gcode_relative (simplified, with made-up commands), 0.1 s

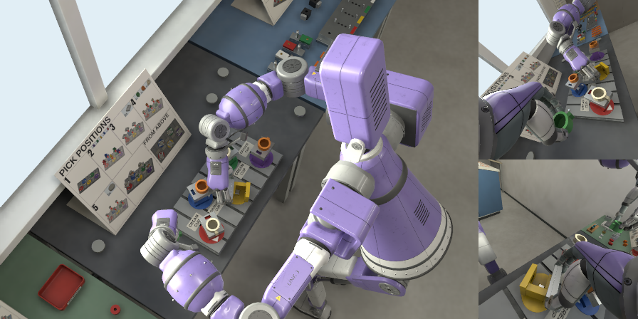R 389 143 74, -21 -12 -97, -38 93 -3, 58, tips 14 7 125, 24 81 126, 6 80 125, -10 41 57. L 428 380 181, 0 1 -100, -58 81 0, 31, tips 15 -23 124, 24 -68 125, 6 -69 125, -10 -42 56. Base. Camera 32 742 1623, 22 -40 -89, -85 -52 2

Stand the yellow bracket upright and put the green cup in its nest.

T1 G91 G1 X0.8 Y0.6 Z7.0 A0.0 B0.0 C0.0 S43.7
T2 G91 G1 X0.0 Y0.0 Z0.0 A0.0 B0.0 C0.0 S15.8
